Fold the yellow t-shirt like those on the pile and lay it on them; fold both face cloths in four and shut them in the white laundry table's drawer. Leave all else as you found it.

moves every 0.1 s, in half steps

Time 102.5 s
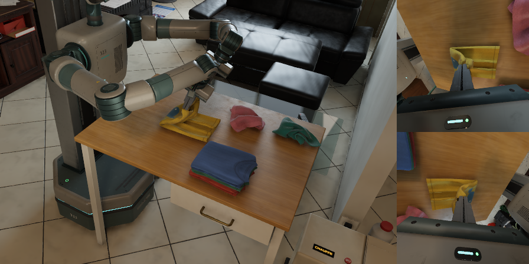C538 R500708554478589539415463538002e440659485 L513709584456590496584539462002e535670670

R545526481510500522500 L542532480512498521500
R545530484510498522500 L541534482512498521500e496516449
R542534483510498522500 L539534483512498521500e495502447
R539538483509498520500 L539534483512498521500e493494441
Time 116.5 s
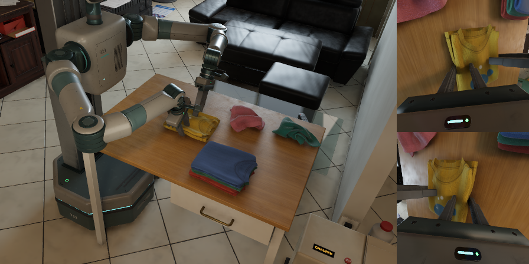C538 R499739556518590540461544419041e424681472 L512739583482590460462456419040e533686694

hold
hold
L501504504502500499505
hold
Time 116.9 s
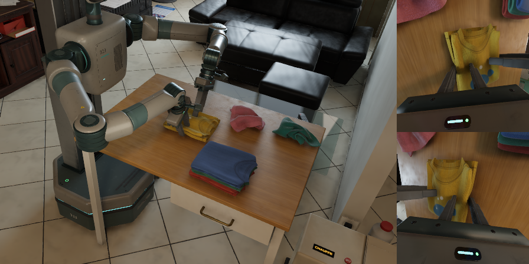C538 R499739556518590539461543418041e424681472 L512739583482591461461457418043e533686693

L502504506502500499497
hold
hold
hold
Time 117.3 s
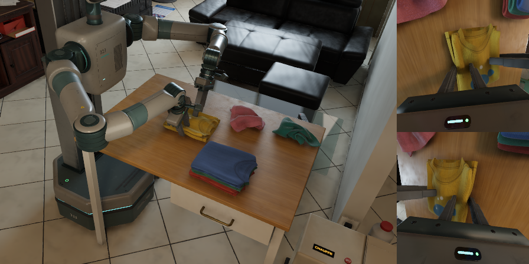C538 R499739556518590539461543418041e424681472 L512739584483591462461458418040e533686693

R499504498500500500496 L499504503500500500497
L499506503500500500495
R498504501500500500495 L498504501500500500495
L498504501
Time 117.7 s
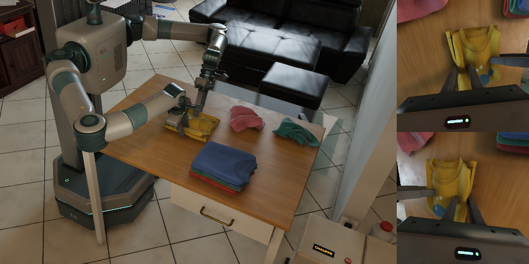C538 R499739555518591538461542418032e424681472 L512739584482591462461458418031e533686694

R498502501500500500495 L498504501500500500495
R498504501
R500502500500500500495 L500504500500500500495
hold
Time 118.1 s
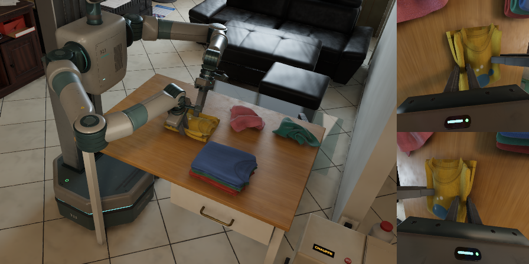C538 R499740555518591538461542418022e424681472 L512740584482591462461458418021e533686694

R500502500500500500495 L500504500500500500495
hold
R500502500500500500495 L500502500500500500495
L500504500e501496497
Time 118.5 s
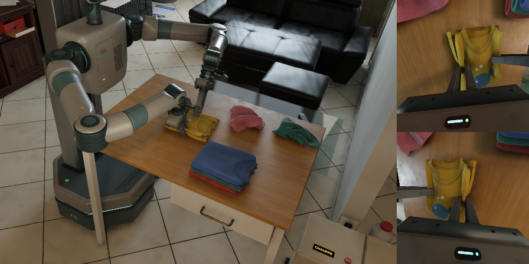C538 R499740555518591538461542418013e424682472 L512740584482591462461458418012e533686694

R499502498500500500496 L498502501500500500496
hold
R497502499500500500497 L499502503500500500497
hold
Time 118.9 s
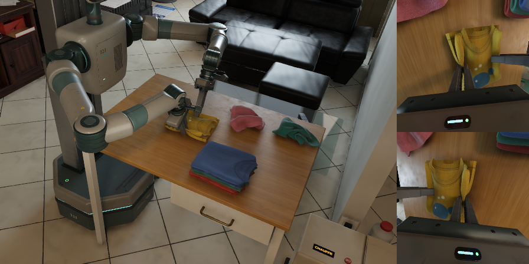C538 R499740555518590539461543418009e424682472 L512740584482591462461458418006e533685694

hold
hold
R499502498498500501497 L499504503502500499497
hold
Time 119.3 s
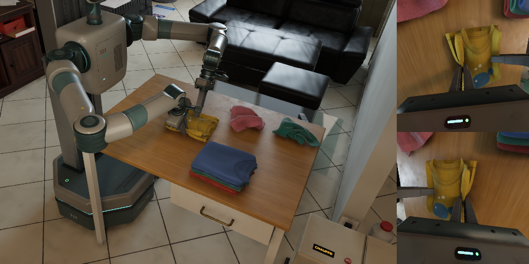C538 R499740555518590539461543418008e424682472 L512740584482590461461457418005e533686694

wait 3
L499504503502500499505
hold
hold
R496498498500500500500 L499498503
R498492497502500499500 L499492503498500501500
